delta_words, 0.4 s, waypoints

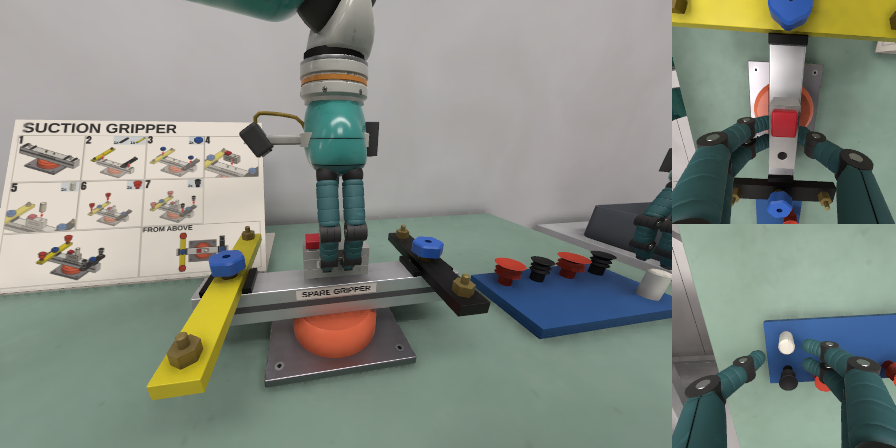R 461 139 273, 0 100 0, -99 0 -16, 40, tips 0 -29 146, 12 28 147, -12 28 147. L -2 114 229, 0 100 0, -16 0 99, 22, tips 0 19 145, 12 -20 146, -12 -20 146. Base. Head -24 20. Camera 228, 0 34 94, 100 0 0

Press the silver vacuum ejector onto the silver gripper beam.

R right 0 close 1t500500500i500500500m500500500 L down 2 away 1 close 15t500476488i500520492m500520492 B500500500
